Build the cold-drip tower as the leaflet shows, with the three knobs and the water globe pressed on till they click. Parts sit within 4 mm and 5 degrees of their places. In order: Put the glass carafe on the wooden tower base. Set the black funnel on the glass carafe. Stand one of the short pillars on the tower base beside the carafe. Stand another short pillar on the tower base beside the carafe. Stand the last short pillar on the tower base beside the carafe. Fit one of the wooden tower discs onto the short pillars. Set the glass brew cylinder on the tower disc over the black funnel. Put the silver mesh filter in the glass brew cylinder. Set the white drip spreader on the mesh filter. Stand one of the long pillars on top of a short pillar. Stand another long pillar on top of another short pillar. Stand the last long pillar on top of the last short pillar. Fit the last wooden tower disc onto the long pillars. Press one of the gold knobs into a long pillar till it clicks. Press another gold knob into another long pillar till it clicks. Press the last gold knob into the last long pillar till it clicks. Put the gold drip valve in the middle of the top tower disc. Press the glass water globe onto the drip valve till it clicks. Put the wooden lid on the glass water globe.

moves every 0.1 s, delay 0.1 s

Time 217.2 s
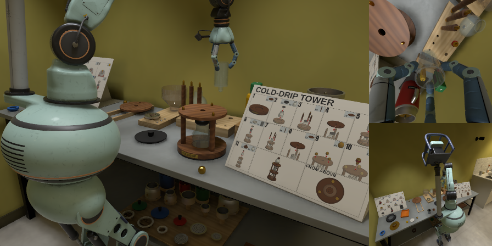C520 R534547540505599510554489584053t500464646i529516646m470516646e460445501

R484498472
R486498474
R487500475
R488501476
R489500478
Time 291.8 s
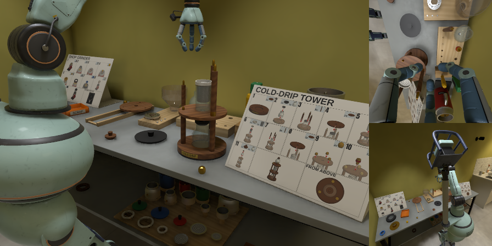C520 R503531549500600500589500546038t500473647i523513647m477513647e441450491

R490523540
R491523540
R493527536
R494532530
R495536520
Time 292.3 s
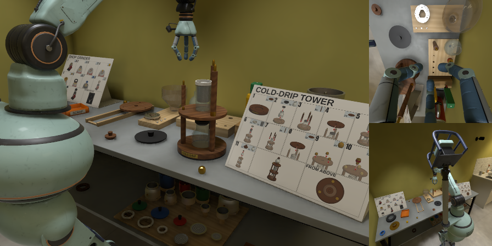C520 R498546572500600500589501546037t500473647i523513647m477513647e445465508

R497536511
R498534504
R499530500
R500527499
R501524499
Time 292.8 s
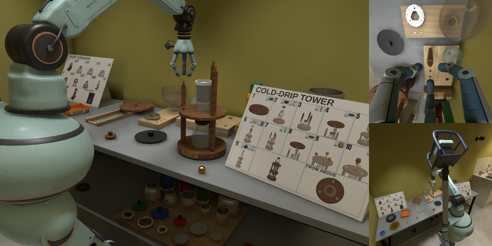C520 R496562577500600500589500546037t500473647i523513647m477513647e446471512

R501521499
R500517499t500501500m501500500
R499514500
R499512500
R500509500
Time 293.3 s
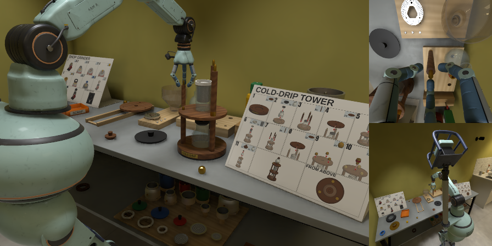C520 R496573576500600500589500546037t500474647i523513647m477513647e448475513

R501507500
R501506501
R500505501
hold
R500501500
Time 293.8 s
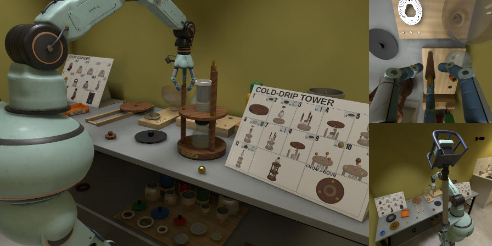C520 R496577577500600500589500546036t500474647i523513647m477513647e449477514

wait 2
Rt500501500i499499500
Rt500504498i494497498m505497498
Rt500502500i497498500m503498500
Rt500505499i494497498m506497498
Rt500503501i498498501m502499501
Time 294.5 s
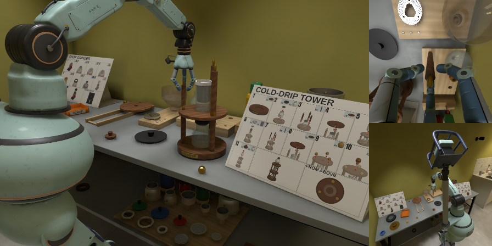C520 R496577577500600500589500546029t500477646i519511646m481511646e449477514

Rt500506501i496497501m504497501
Rt500503499i495497499m504497499
Rt500504500i496498500m503498500
Rt500505500i496498500m504498500
Rt500501500i498499500m501500500
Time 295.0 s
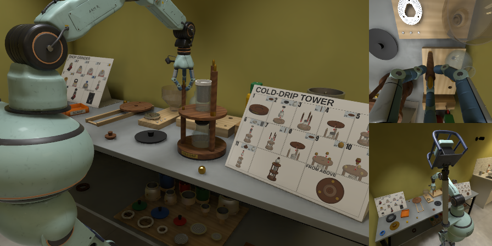C520 R496577577500600500589500546018t500484647i514508647m485509647e449477514

Rt500504497i492495495m508496496
Rt500509494i486492491m514492491
Rt500511494i485492490m515491491
Ri486493492
Rm514492492
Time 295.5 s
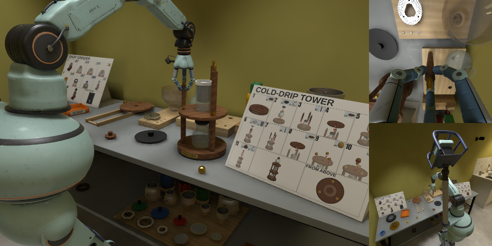C520 R496577577500600500589500546015t500484645i512507645m486508645e449477514

hold
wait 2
R499494499
R499487499
R499480500
R500474500
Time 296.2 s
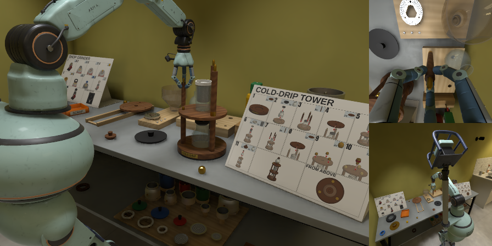C520 R496574576500600500589500546015t500484645i512507645m486507645e448476514

R500468498
R500464494
R499461486
R497461477
R495464469
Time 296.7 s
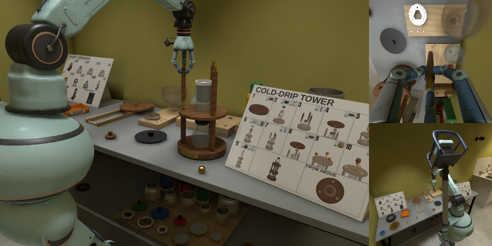C520 R496555572500600501589500546015t500484645i512507645m486507645e445466508

R495469464
R495472462
R495474461
R496477459
R497481456
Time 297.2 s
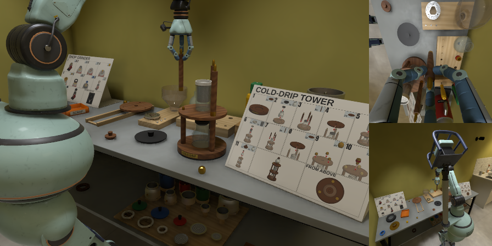C520 R493538550500600501589499546014t500484645i512507645m486507645e436446490

R500488454
R503494453
R504498455
R504499460
R504500465
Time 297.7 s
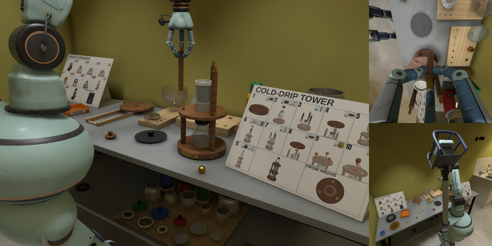C520 R494535528500600501589500546014t500484645i512507645m486507645e431439479

R503501469
R503502472
R504502476i488492493
R503503480
R501504484
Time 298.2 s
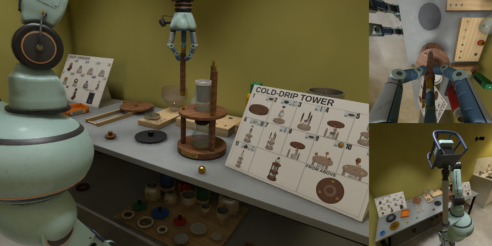C520 R496536511500600501589500546015t500484645i512507645m486507645e428436472

R500506487
R500507490
R500506494
R501507496
R501506498
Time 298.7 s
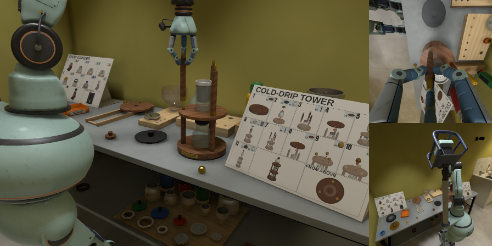C520 R496539506500600500589500546015t500484645i512507645m486507645e428435471

R500505499
R500505499
R500505500
hold
hold
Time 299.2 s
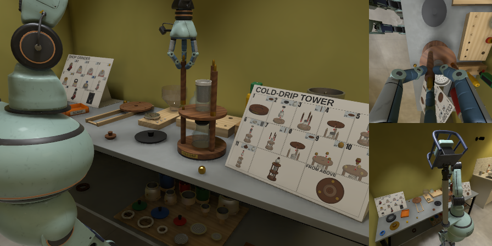C520 R497542506500600500589500546015t500484645i512507645m486507645e429436471

hold
R500500500
R501501499
R501502499
R500502499
R500503499
R500503500
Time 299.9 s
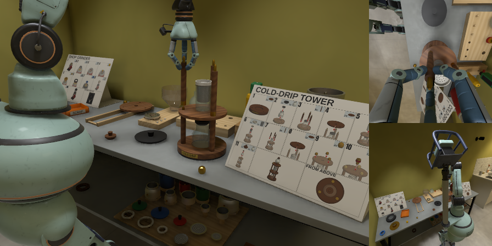C520 R497543506500600500589500546015t500484645i512507645m486507645e430436471

R500504500
R500504500
R500504500i487494493m514491491
R500504500
R499504500
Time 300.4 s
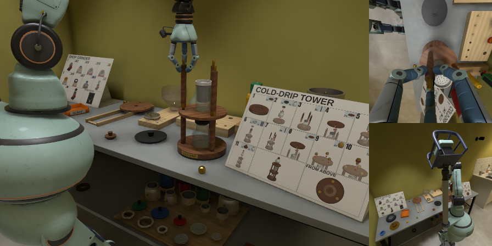C520 R497545506500600500589500546014t500484645i512507645m486507645e431437472

R499504500
R500504500
R501504500
R501503500
R500503500
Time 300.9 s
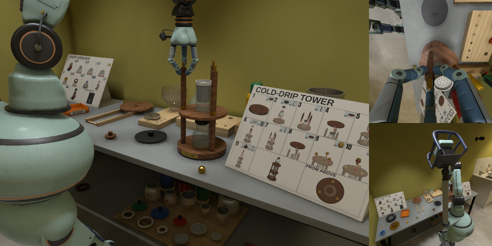C520 R497547506500600500589500546014t500484645i512507645m486507645e432437473

R500504500
R500500500
hold
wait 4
Rt500508496i491494495m511494494
R500500499t500503499i497498499m504498499
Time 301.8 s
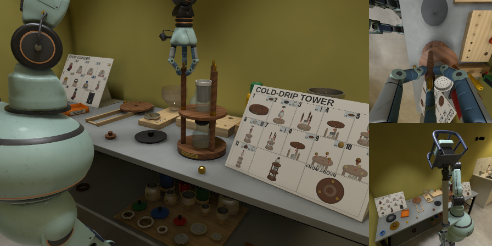C520 R497547506500600500589500546014t500484645i512507645m486507645e432437473

Rt500499500i501501500m499500500
Rt500497500i502502500m497501500
Rt500495500i504502500m496502500
Rt500490500i510506500m491505500
Rt500492501i509505501m493505501
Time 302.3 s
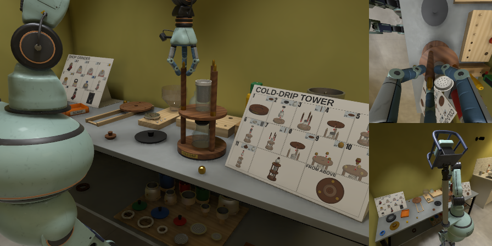C520 R497547505500600500589500546023t500480646i516509646m482509646e432437472

hold
hold
hold
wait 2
R500494500
R500487500
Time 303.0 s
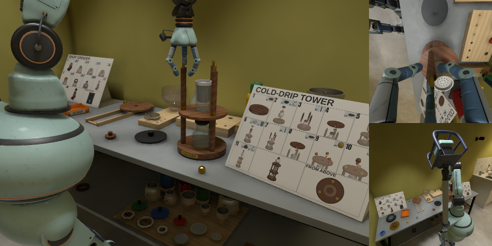C520 R497547505500600500589500546038t500473647i523513646m477513646e432437472

R500480500
R500476500t500494500i506503500m495503500
R500475500t500492500i507504500m493504500
R500476501t500495500i505503500m495503500
R500481500t500489500i510506500m489506500
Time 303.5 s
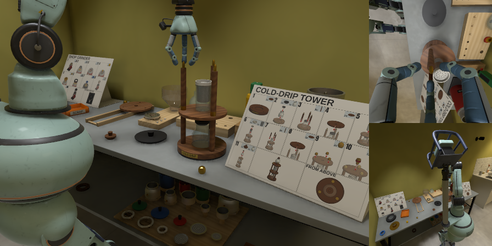C520 R497536505500600501589500546047t500468647i527516646m473515646e427435470

R500484500t500495500i505503500m495503500
R500486500t500487500i512507500m488507500
R500488500t500495500i505503500m496503500
R501491500t500490500i509505500m491505500
R500494500t500495500i504503500m496503500
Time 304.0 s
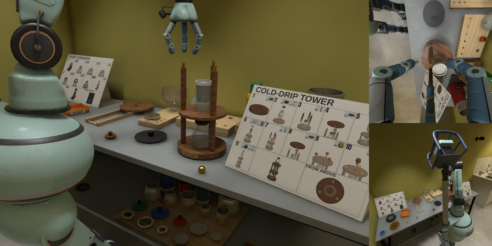C520 R497528505500600500589500546074t500455647i539522647m461522647e425434468

R500495500t500493500i506504500m494504500
R500495500m496502500
R500496500
hold
hold
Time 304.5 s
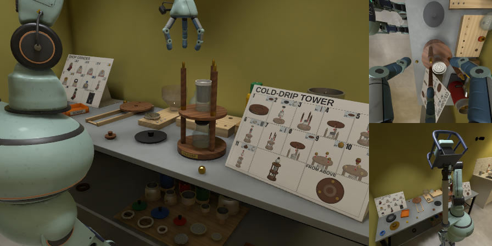C520 R497525505500600500589500546089t500447647i545527647m455526647e424433468

hold
B501502500
B505506500
B510513500
B515519500
B519525500
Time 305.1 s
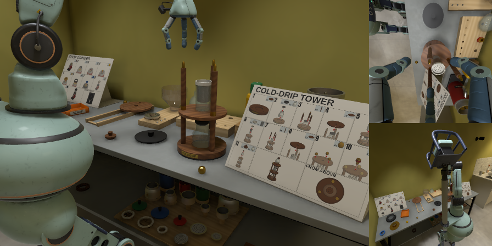C520 R496525508500600501589500546090t500447647i546527647m454526647e423433471

B522530500
B524533499
R499500501 B525534499
B525534500
B525532500
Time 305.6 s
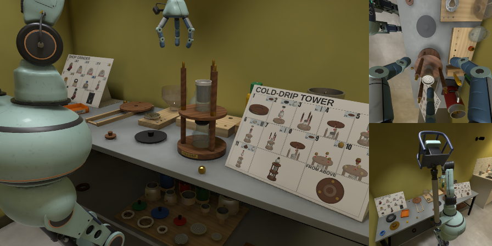C520 R489525527500600500589500546090t500447647i546527647m454526647e416433490

B523530500
B519526500
B515520500
B511514500
B505507500
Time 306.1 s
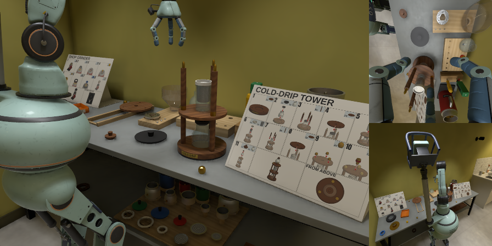C520 R482525545500600500589500546090t500447647i546527647m454526647e409433508

hold
hold
hold
hold
hold
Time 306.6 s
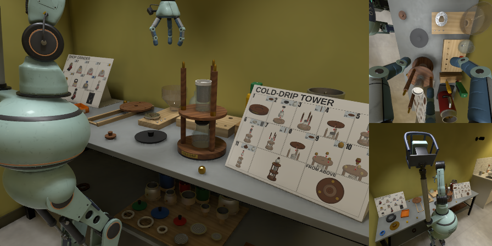C520 R481525547500600500589500546090t500447647i546527647m454526647e408433510

R497502505t500499500i501500500m499501500
R494504509500499500500t500497500i503501500m497502500
R491506516500498500500
R488508522500498500500t500495500i505503500m495503500
R485511529500497500500t500495500i505503500
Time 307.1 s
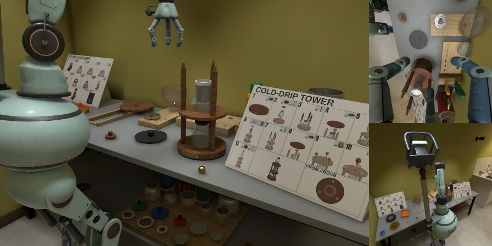C520 R478527552500600500588500548095t500444647i548528647m452528647e408434511

R483513534500496500500t500495500i505503500m496503500
R480515538500495500500t500492500i507504500m493504500
R479515539501495500500t500496500i503502500m496502500
R479515539501494500500t500489500i509506500m490506500
R478515540501494501500t500497500i503502500m497502500
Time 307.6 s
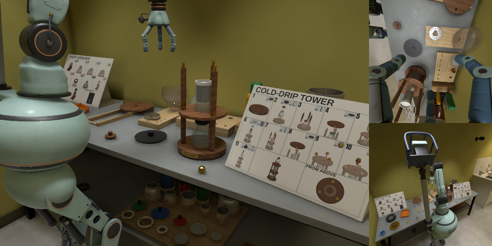C520 R468534572500600500584500555113t500435647i556532647m444532647e409436519

R479515540501493501500t500486500i512507500m488507500
R479515540501493500500t500495500i503502500m497502500
R479515539501493500500t500490499i512507498m488506498
R479515539501493500500t500497499i503502499m497502499
R479515540501493500500t500486495i513507494m487507494
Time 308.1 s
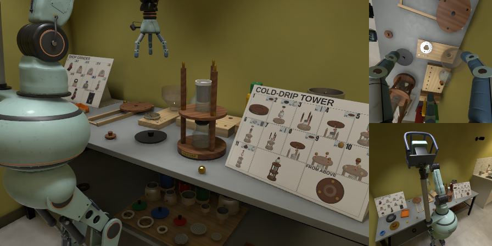C520 R457542591500600500577500564138t500423647i566539647m434538647e411441529

R479516539501493500500t500497500i502501500m498501500
R479519538500493501500t500486493i511506493m489506493
R479522537500494501500t500497498i503502498m497502498
R479526535501494500500t500486490i513507490m487508490
R479529531501494500500t500500499i501501499m499501499
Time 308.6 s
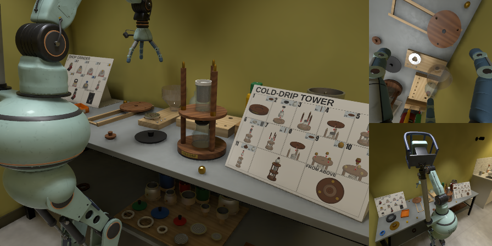C520 R445552612499600499568501573142t500408641i578545642m422545642e411450543

R479533527501495500500t500490491i510506492m490506492
R480536524501496500500t500488490i511507491m489506491
R483539521501497500500
R487540519t500494495
R490539514
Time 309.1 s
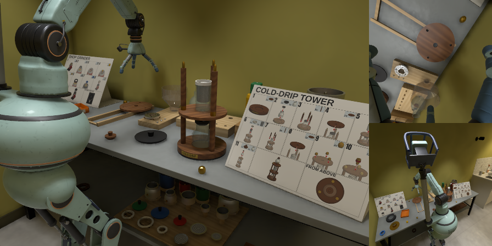C520 R435570627500600499562501579142t500393629i592554631m409553632e410462557

R492537510
R494534506m497502498
R495531503
R496528502
R498524501
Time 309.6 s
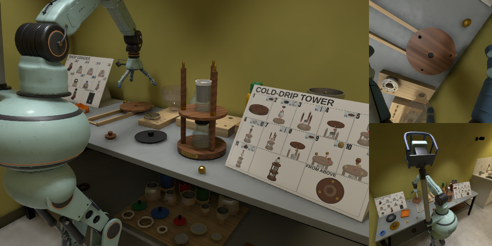C520 R430591632500600500561500579142t500392628i593554631m405555629e410476567

R500520501
R500519501
R500515501
R500512500
R500508500
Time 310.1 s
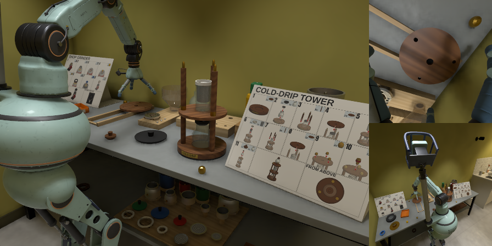C520 R430601633500600500561500579142t500392628i593554631m405555629e411481570

R500507499
R500505500
R500505500
hold
hold
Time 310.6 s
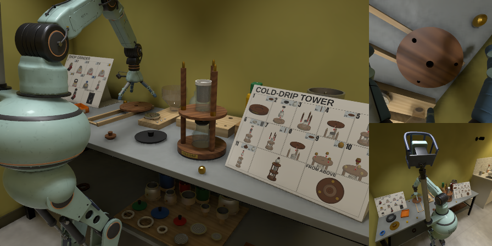C520 R430605632500600500561500579142t500392628i593554631m405555629e411483571

hold
R500501500
R500504500
R501506499
R501506499
R500506500
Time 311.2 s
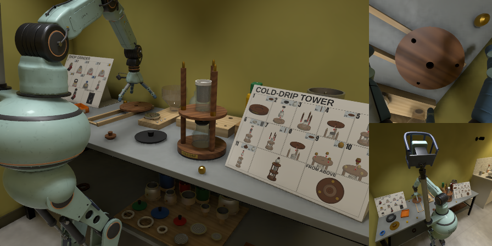C520 R430606632500600500561500579142t500392628i593554631m405555629e412485571

R500506500
R500506500
R500505500
R500505500
R500506499
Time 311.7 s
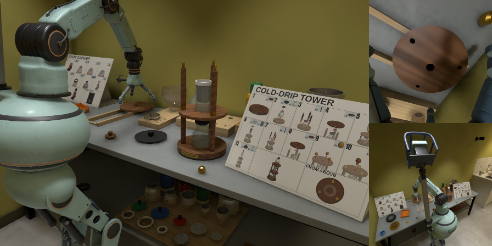C520 R430609632500600500561500579142t500392628i593554631m405555629e412487572

R500506499
R500506499
R500506500
R500505500
R500505500
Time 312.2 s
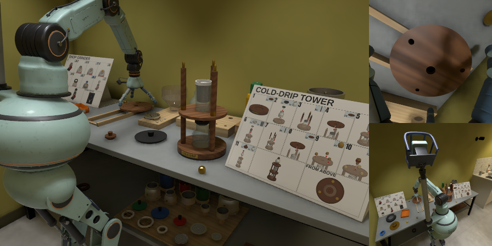C520 R430612632500600500561500579142t500392628i593554631m405555629e412488573

R500505500
R500506500
R500506500
R500506500
R500505500
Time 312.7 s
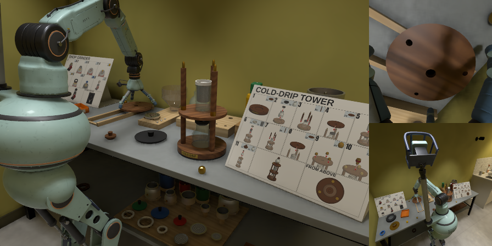C520 R430615632500600500561500579142t500392628i593554631m405555629e413491574

R500505500
R501506500
R501506500
R500505500
R500504500
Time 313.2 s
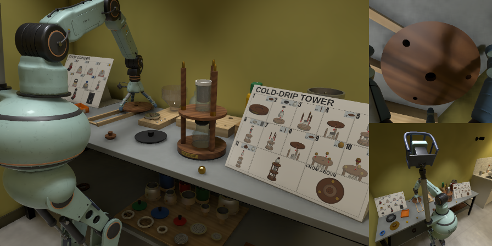C520 R430619632500600500561500579142t500392628i593554631m405555629e413493574

R500504500
R500503500
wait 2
Rt500501501i499499501
Rt500502501i498498502m501499501
R499501500t500506504i492495506m506496506
